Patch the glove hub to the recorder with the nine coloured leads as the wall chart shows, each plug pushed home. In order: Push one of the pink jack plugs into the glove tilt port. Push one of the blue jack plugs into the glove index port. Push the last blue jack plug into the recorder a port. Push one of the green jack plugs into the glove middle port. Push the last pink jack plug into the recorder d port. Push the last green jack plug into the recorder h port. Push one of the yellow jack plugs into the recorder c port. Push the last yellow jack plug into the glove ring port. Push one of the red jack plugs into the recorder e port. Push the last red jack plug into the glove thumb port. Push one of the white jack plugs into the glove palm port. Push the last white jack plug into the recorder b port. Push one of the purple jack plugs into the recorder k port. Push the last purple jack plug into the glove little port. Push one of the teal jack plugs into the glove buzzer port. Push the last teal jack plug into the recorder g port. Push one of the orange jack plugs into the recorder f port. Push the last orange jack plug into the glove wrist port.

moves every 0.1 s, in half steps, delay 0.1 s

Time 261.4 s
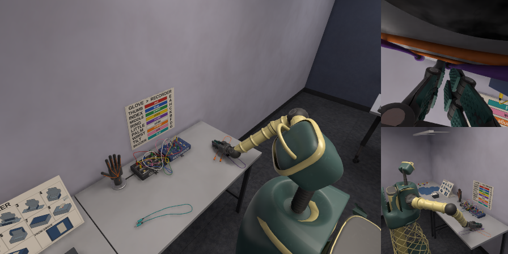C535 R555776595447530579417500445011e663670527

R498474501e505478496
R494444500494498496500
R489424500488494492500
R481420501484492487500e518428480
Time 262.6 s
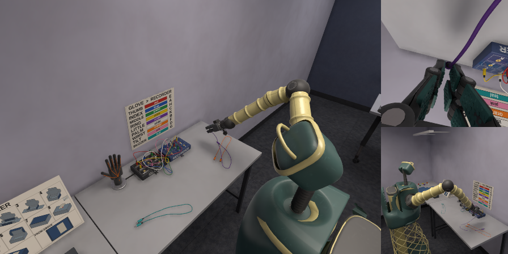C535 R539738594449567554427500431011e636615512

R450466495482492482500
R448476495481492480500
R448486495483490479500
R446496494482490477500
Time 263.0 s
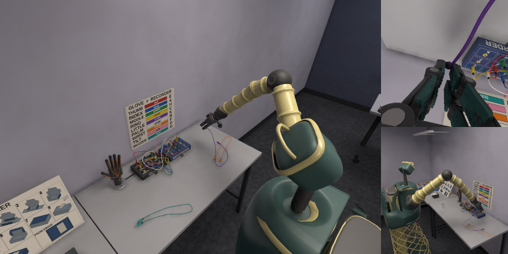C535 R528733593457581540432500426011e602602501

R442502491479490476500
R436504492479488474500
R433504491479488474500
R433504491480488472500
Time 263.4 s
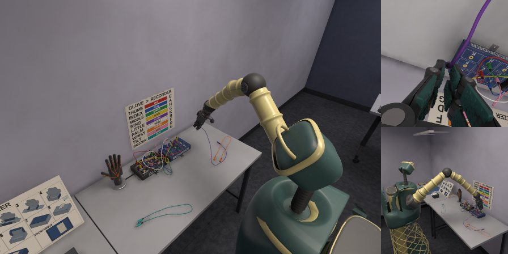C535 R514733591471593522439500421011e570608491

R435506488479486470500
R435508488480486472500
R435510488482486471500
R437510489482488471500
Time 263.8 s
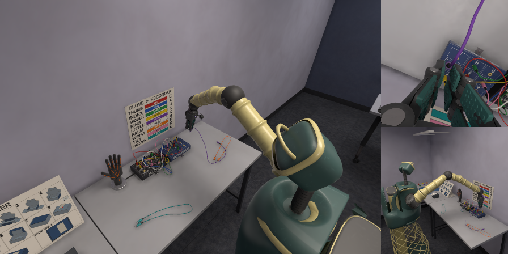C535 R500735589492600505448500415011e550624488

R443520489483488468500
R453536491483486468500
R466556492483486470500
R481572497486488471500
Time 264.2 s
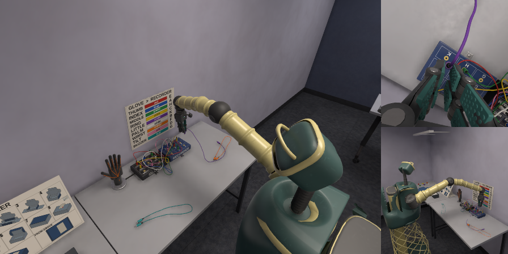C535 R489744587519598492458500409011e539650493

R492578497489492479500
R497574499493496488500
R502556499
R504536498500498500500
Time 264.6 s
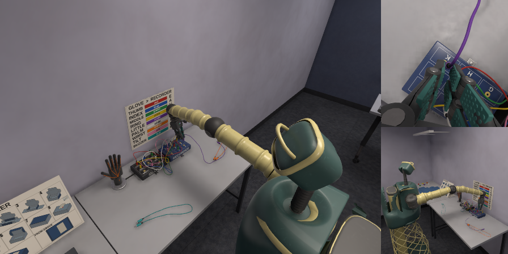C535 R488758586528595488461500408011e538672497

R502520499
hold
hold
hold
